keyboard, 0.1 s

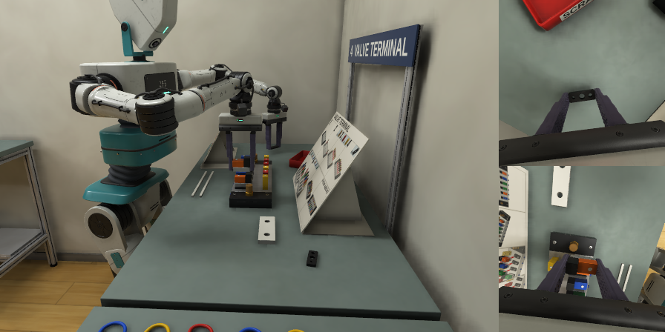R -28 327 976, 0 100 0, -100 0 7, 56. L 116 416 1552, 0 100 0, -77 0 -63, 55. Base. Camera 454, 0 32 95, 100 1 0

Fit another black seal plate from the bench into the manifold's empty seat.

R> x10 L> a8 r9 s21 e3 x10
